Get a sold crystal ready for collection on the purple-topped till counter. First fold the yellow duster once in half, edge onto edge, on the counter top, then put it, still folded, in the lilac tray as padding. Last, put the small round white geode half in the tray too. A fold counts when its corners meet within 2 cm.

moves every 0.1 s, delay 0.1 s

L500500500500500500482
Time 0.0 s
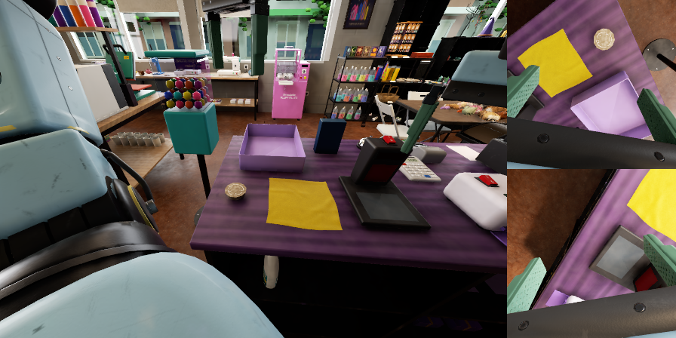C536 R566538297499600500436499577110e584496225 L488513339500600501436499577110e421484318

R505500494 L510510506500504500500
R512500485 L527525516500510500475
R514500486 L537536521500513500500
L538539522500514500483
R500500499 L535541522500514500500
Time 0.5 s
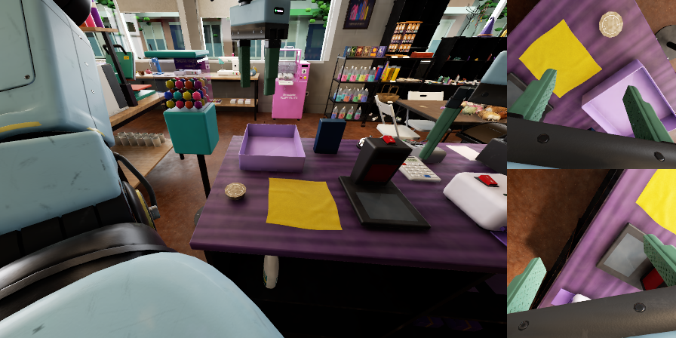C536 R570538292499600501436499577110e587496221 L499524346499600500448499585069e427485323

L533543521500514499486
L533545519500515499500
L532546518500515499490
L529547518501514499500
L527549517501514499492
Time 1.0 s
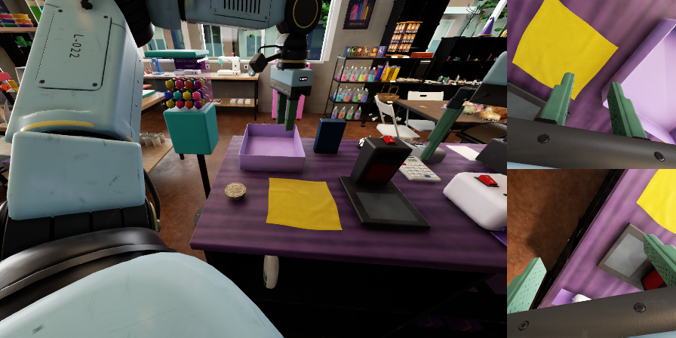C536 R570538292499600500436499577110e588496220 L517549357499600500473500596038e444490333

L525550515500515499500
L524551514500515499494
L521551513501513499500
L518550511501512499500
L514547509500512499500
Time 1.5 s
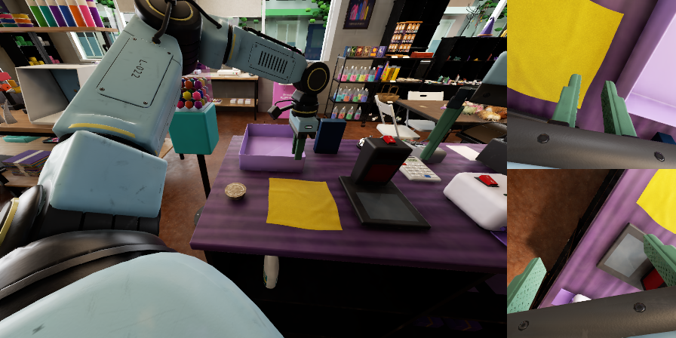C536 R570538292499600500436499577110e588496220 L530577364500600500499500600024e460500341

L512543507500510499500
L507530505501507500500
L503512501501503500497
R500500499 L501501500
hold
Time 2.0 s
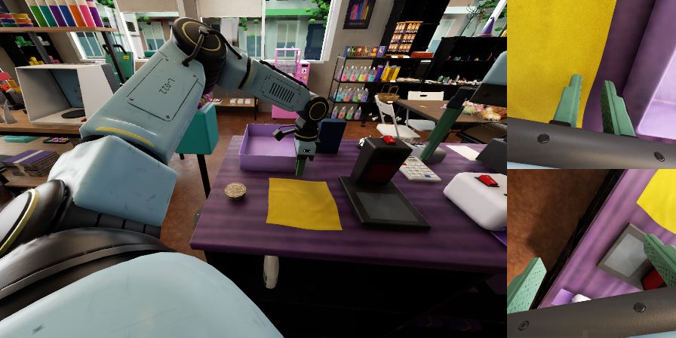C536 R570538292499600500436499577110e588496220 L535593367500600500512500599021e469509345

hold
hold
hold
L500508499
L500516499
L500519499
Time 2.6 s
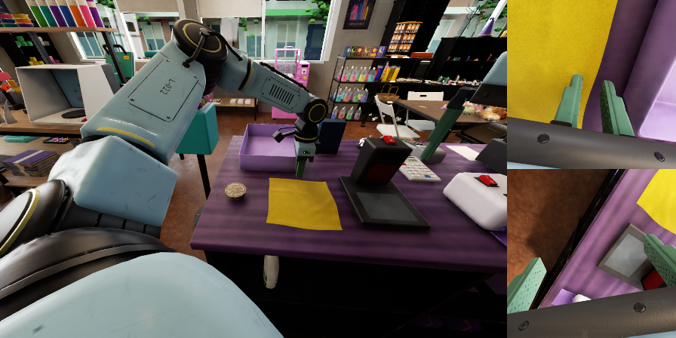C536 R570538292499600500436499577110e588496220 L535595367500600500512500599021e469510345

L500516500
L500513500
L500511500
L500506500
hold
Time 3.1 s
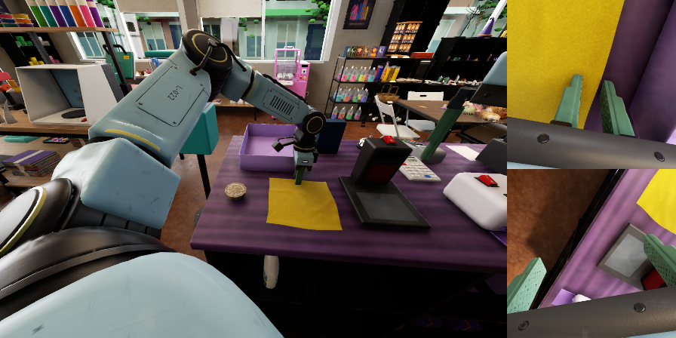C536 R570538292499600500436499577110e588496220 L535602367500600500512500599021e471513346

hold
L499503498
L499503497500500500492
L499503496
L499503497500500500493
L499503497
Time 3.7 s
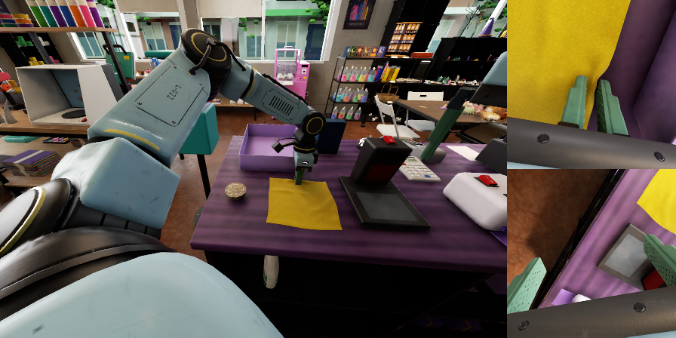C536 R570538292499600500436499577110e588496220 L535602365500600500512500599007e470513346

L499503498500500500495
hold
L499501498
L498492493
L498482489
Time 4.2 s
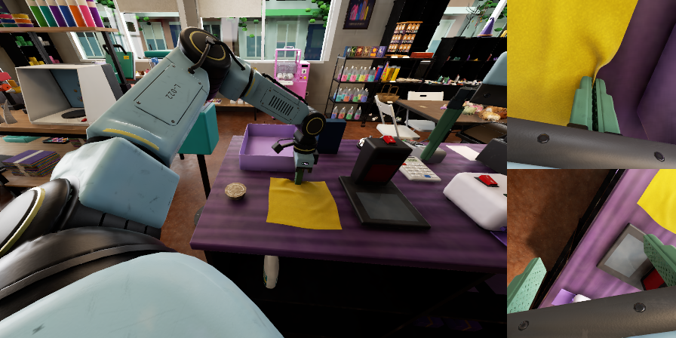C536 R570538292499600500436499577110e588496220 L534601364500600500512500599002e470512346

L499485491
L499494496
hold
hold
hold
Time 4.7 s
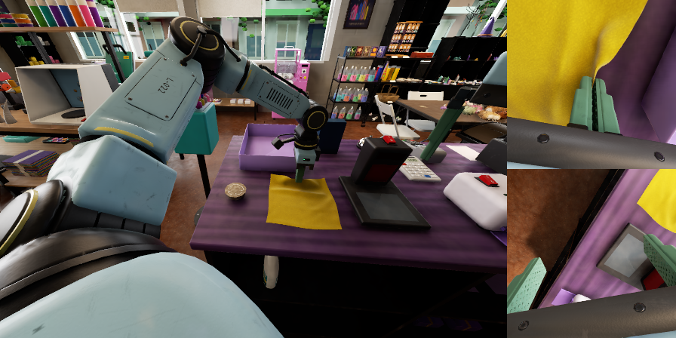C536 R570538292499600500436499577110e588496220 L534596361500600500512500599002e468509345

L499487487
L498474474
L496468469
L496470468
L496481467e490492496
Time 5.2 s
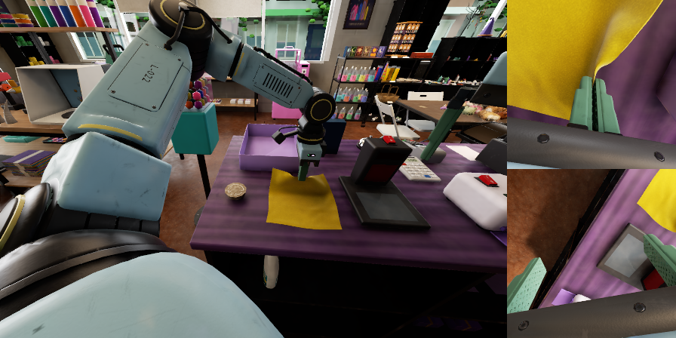C536 R570538292499600500436499577110e588496221 L533585350501600501512499599002e464502342

L496495465e494497499
L496512467
L496523469
L496529472e509512505
L497528476e509515507
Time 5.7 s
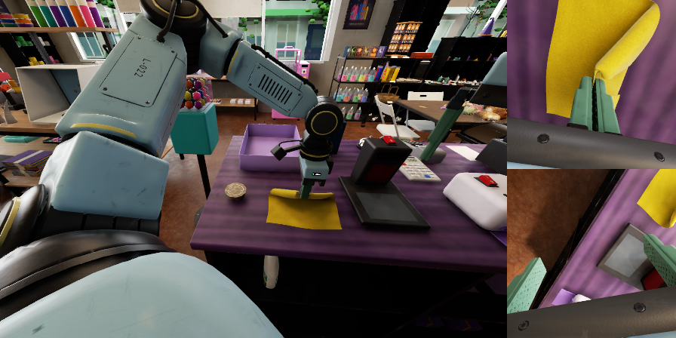C536 R570538292499600500436499577110e588496220 L530589333500600501512499599002e463500341

L497525479499500500500e511511504
L498520482499500500516
L499511490
hold
L500501500
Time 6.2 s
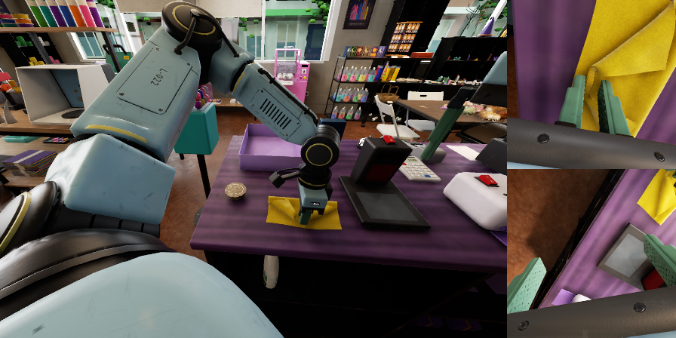C536 R570538292499600500436499577110e588496220 L529599324500600500512500599018e468504343

L500498500
L500488500
L500480501500497500500
L500484503500483500500
L501493506500467500500e498496498
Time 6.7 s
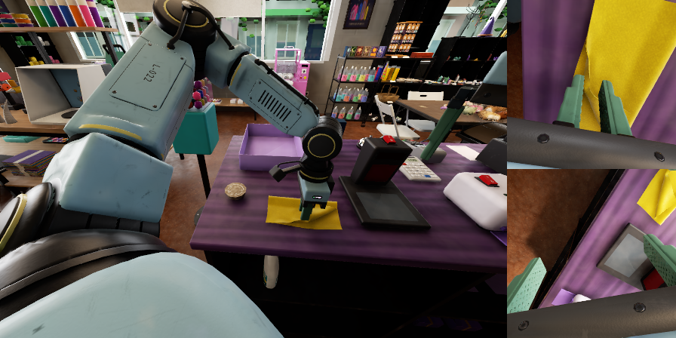C536 R570538292499600500436499577110e588496220 L529594324500600500507500600018e466502342

L501498507500460501500e499499500
L501500507500459501496e499501501
L501500507500459500500e499500500
L501500507500459500497e498500500
L501499507500459500500e499499500
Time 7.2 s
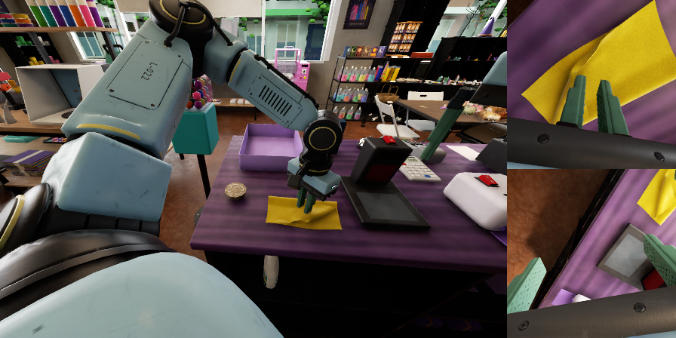C536 R570538292499600500436499577110e588496220 L530593328500600500436500577011e465501341

L500500507500459500500e499501501
L501500507500459500500
L501500506500462501500e498506503
L501500504500477501500e496509505
L499501502500492500503
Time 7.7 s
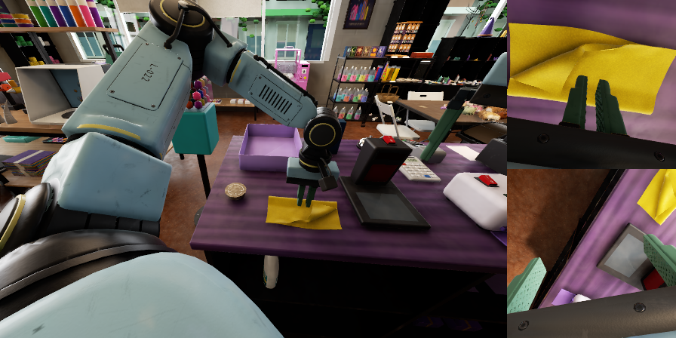C536 R570538292499600500436499577110e588496220 L530592331500600500401500515011e465502342

hold
L500500499500500500496
hold
hold
hold
hold
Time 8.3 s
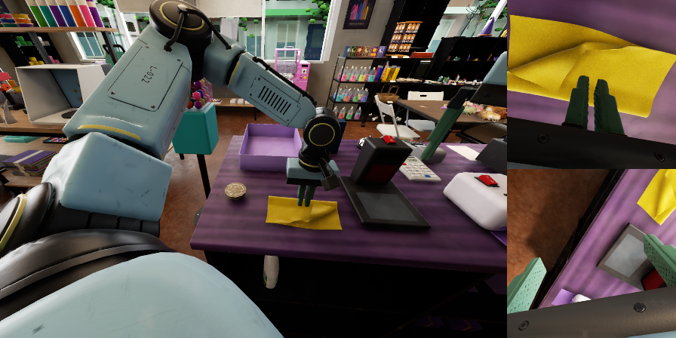C536 R570538292499600500436499577110e588496220 L530593331500600500401500512008e464503342

L501509502500500500492
L502518504
L502519503
L501515501501500500522
L500508499
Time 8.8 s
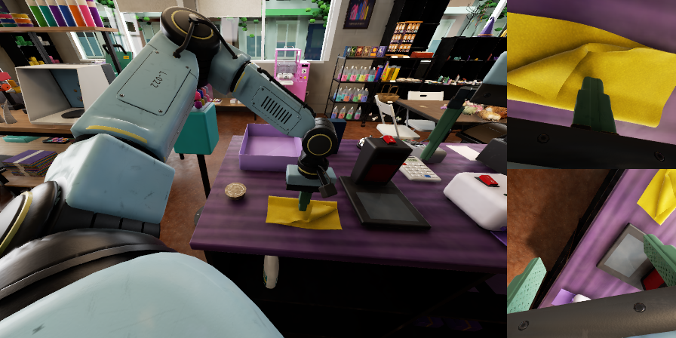C536 R570538292499600500436499577110e588496220 L531599332500600500401500512000e467506343

L499503497500501500539
L500501497
L500500496500500500533
L499500494
L499500493500500500531
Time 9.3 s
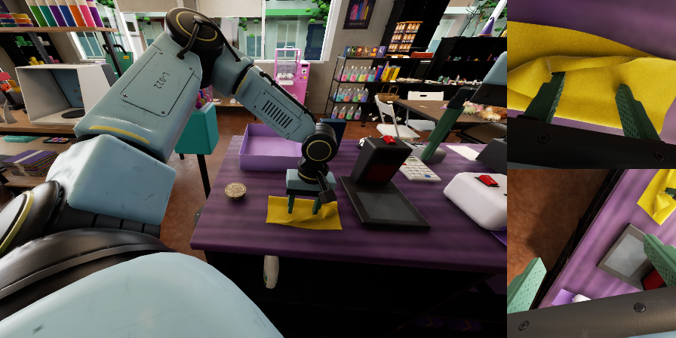C536 R570538292499600500436499577110e588496220 L531601331500600500401500512064e468506343

L499500493
L499499493500500499530
L499499492
L499500492
hold
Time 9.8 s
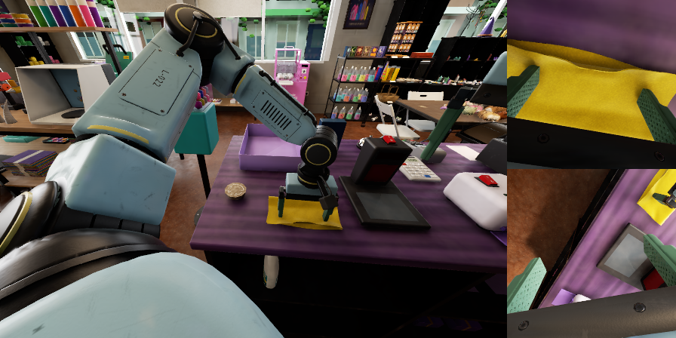C536 R570538292499600500436499577110e588496220 L530601327500600500401500512110e469505343

L500500499
hold
hold
L493488501500500500484
L485476504499500499460
L475477509499500497460
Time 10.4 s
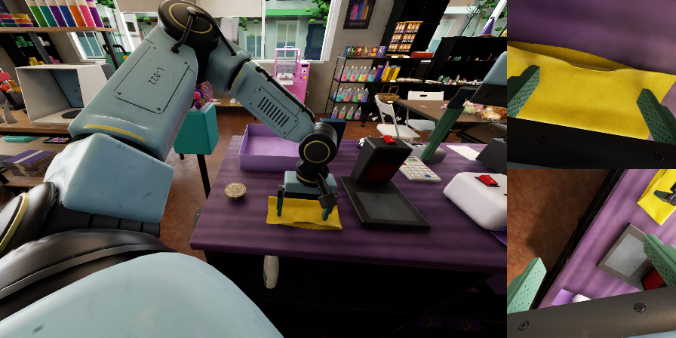C536 R570538292499600500436499577110e587496220 L528597326501600500401501513102e467504342

L466486515499500496460e445507503
L463494516499500497460e444516503
L465500514500500499466
L478502508
hold
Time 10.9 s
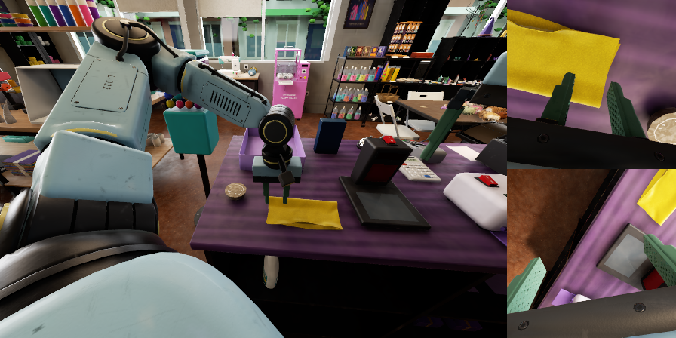C536 R570538292499600500436499577110e588496220 L510592334506600499401506512032e440508343

hold
hold
L500511500500499500500
L501522500500498500500
L501524500
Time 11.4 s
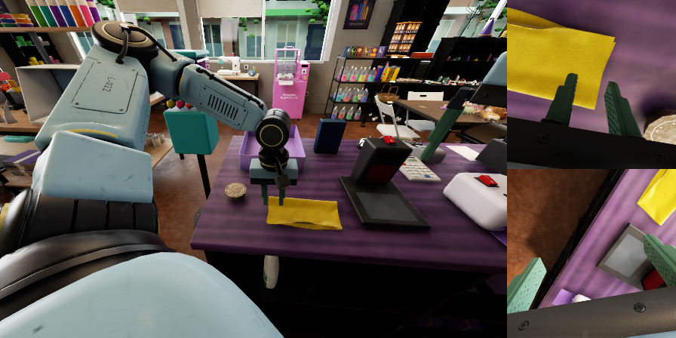C536 R570538292499600500436499577110e588496220 L510595334505600499401505511032e438509344

L500518501
L499510500
hold
hold
hold
L503502499
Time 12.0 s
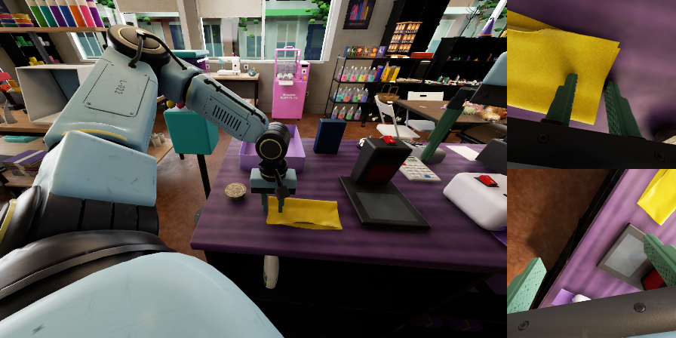C536 R570538292499600500436499577110e588496220 L510602334505600500401505511032e442511345

L505502499499500500488
L507502499
L508502499500500499482
L505502500
L502502500500500500495
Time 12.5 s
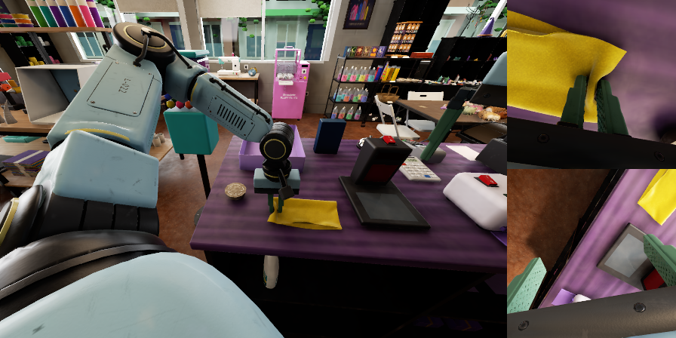C536 R570538292499600500436499577110e588496220 L512602334505600500401505511010e445510345

L502502500500500500495
hold
hold
L501501500
L505491500499500500490
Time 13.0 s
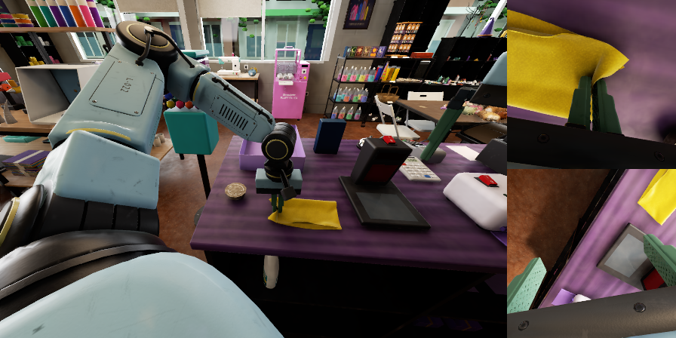C536 R570538292499600500436499577110e588496220 L513601334505600500401505511004e446510345

L510479499
L517469498
L521467498
L514478499
hold
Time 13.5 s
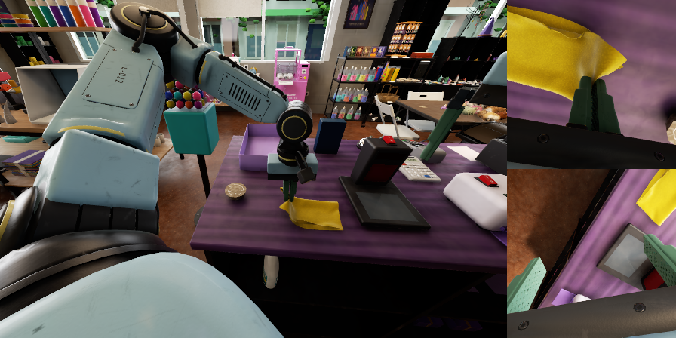C536 R570538292499600500436499577110e588496220 L521588333505600499401505511003e449504343

hold
hold
L511482500e506495498
L521463500e512487494
L524454504e514483491
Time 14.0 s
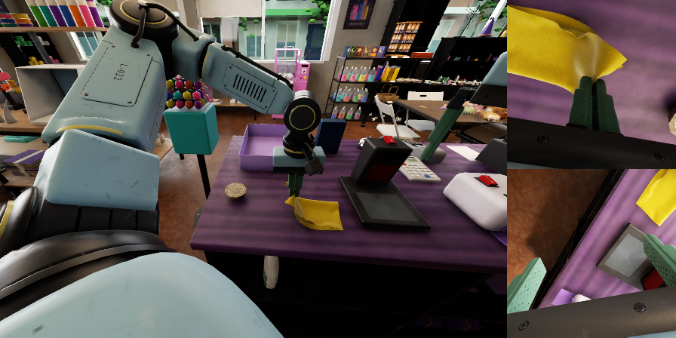C536 R570538292499600500436499577110e588496220 L524582333506600499401506511003e450502342

L523451508501500500500e513483490
L523449512e514484490
L522448516e516486490
L520449522e516495496
L516452528e517499499
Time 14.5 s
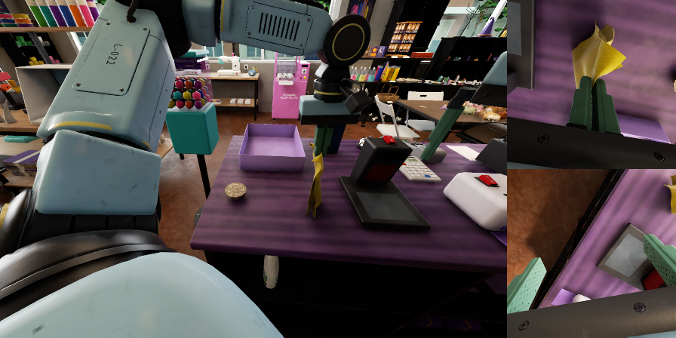C536 R570538292499600500436499577110e588496220 L537554339505600500401505511003e458493337

L511459536e517498498
L509466542e520499497
L509480548501499499500
L510493552501499497500
L510500554500499493500
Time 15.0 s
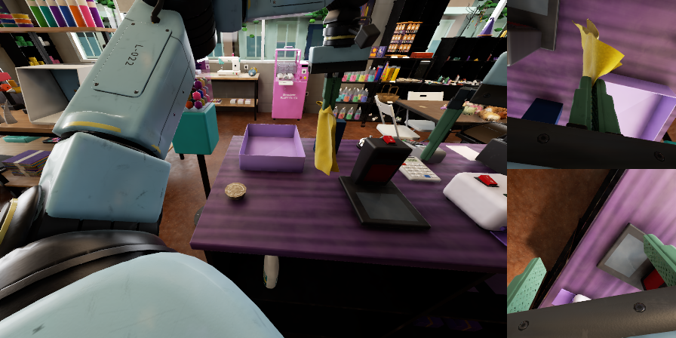C536 R570538292499600500436499577110e588496220 L543536361507600499401507510003e468494336

L510501551500499491500e518521508
L507502537501499492500e513519508
L504502523501500494500e506513506
L503501516501500495500e504510505
L503500515500499495500e506511505
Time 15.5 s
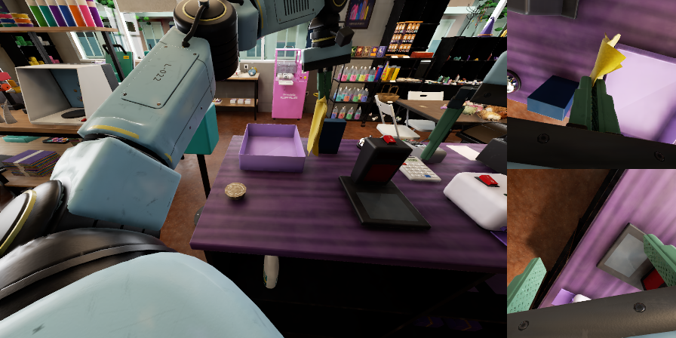C536 R570538292499600500436499577110e588496220 L547536380520598498403520510003e477502339

L503501515500500496500e507514504
L504500515501500496500e509519506
L505502519500499492500e506521506
L507506527499499483500e494515507
L506512531500499479500e482511509
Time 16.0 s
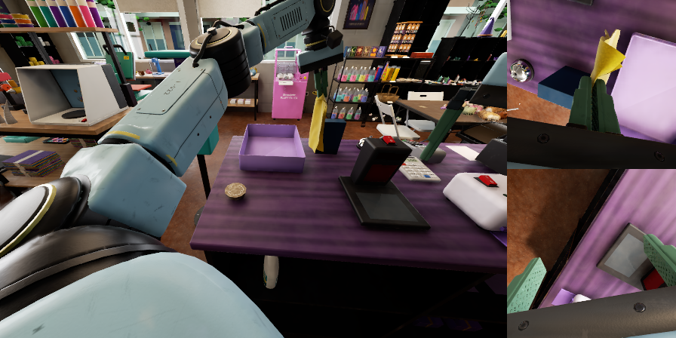C536 R570538292499600500436499577110e588496220 L549538390532595497406533508003e481511342

L500517531501498481500e475510510
L489523524500499490500e478508508
L474529514499501504500e486505504
L464533507499501515500
L463532503500501522500
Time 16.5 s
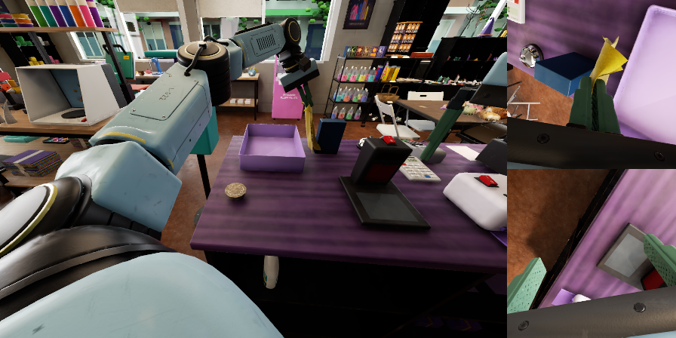C536 R570538292499600500436499577110e588496220 L543550402545589497411546508003e472516346

L466529502501501525500
L471526502502500527500e522500495
L472527502502500523500e514499496
L469531502501500515500
L466537502500500508500
